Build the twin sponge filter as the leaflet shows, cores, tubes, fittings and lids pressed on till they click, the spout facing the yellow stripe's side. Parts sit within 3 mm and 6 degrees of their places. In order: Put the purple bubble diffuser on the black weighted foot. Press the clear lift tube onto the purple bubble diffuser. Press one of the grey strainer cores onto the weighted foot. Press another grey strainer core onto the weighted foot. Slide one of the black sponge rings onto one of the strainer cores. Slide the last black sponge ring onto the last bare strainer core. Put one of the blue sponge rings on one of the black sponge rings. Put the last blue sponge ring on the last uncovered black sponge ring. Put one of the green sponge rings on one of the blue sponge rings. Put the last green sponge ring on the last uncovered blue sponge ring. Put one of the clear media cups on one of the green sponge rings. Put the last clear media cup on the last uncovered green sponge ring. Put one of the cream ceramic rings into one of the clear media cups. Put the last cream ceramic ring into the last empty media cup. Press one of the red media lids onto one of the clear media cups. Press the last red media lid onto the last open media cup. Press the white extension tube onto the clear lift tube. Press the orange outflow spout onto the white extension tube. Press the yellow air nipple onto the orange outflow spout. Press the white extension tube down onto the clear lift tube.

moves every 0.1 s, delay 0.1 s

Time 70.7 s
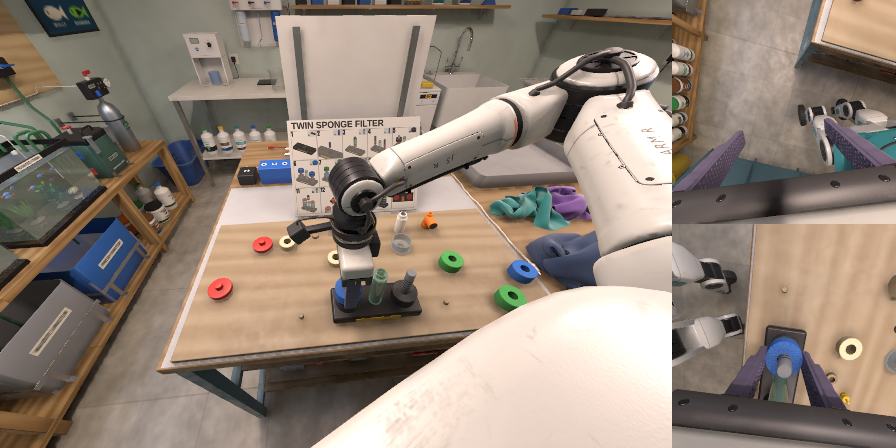C544 R507611313500600500491500600054e577521327 L407563225500600500588500547128e384519158 E471544

hold
hold
hold
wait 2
R500486500
R502473501
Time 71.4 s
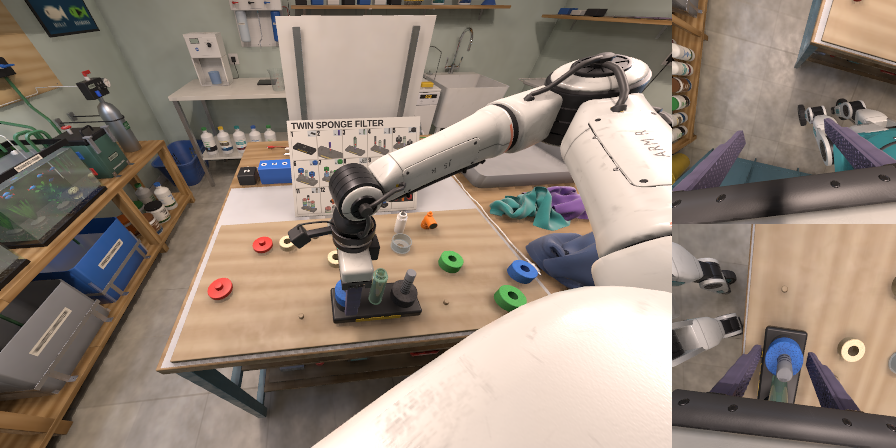C544 R507612313500600500491500600074e577521327 L407563225500600500588500547128e384519158 E471544

R515472503
R529478505
R541490507
R548502508
R550507509
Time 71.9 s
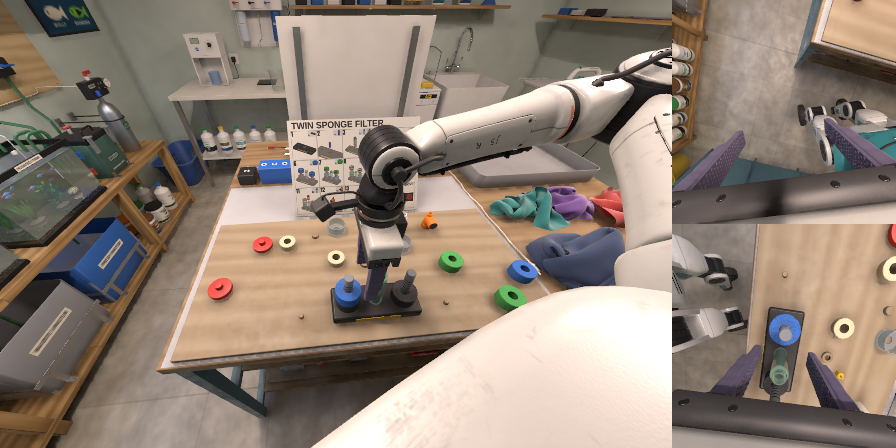C544 R516600315500600500491500600074e593520320 L407563225500600500588500547128e384519158 E471544

R550507510
R551507510
R551508509
R551508509
R551507510
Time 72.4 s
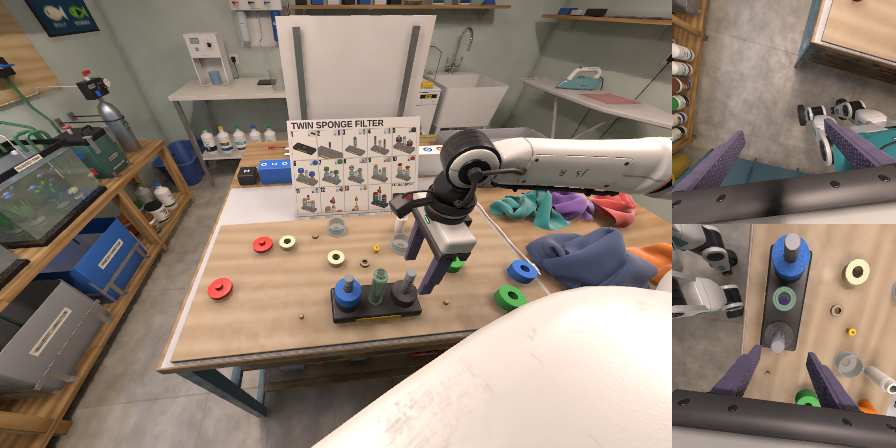C544 R546604320499600500491500600074e619534298 L407563226500600500588500547128e384519158 E471544

R551507510e520526455
R550507510e515524458
R550507511
R552508510
R552507510e505512470
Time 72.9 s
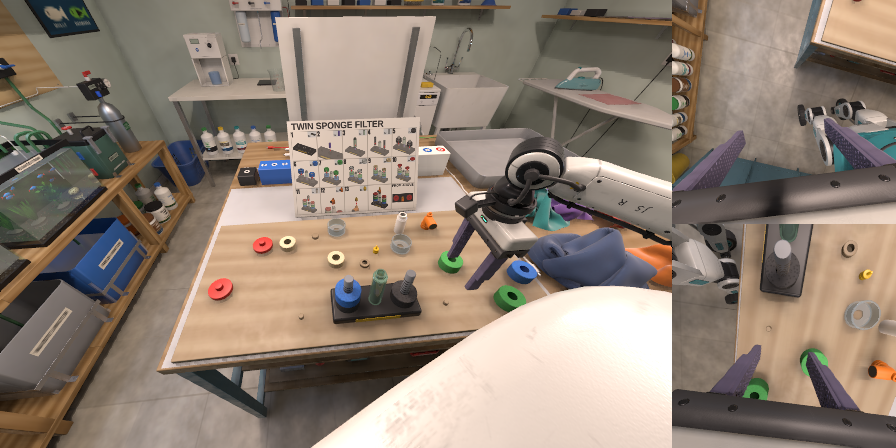C544 R574608325499600500491500600074e630548274 L407563225500600500588500547128e384520158 E471544

R551507510e503510475
R551507511e501507482
R551507510e501503485
R550506510e501502488
R548506510e500502494
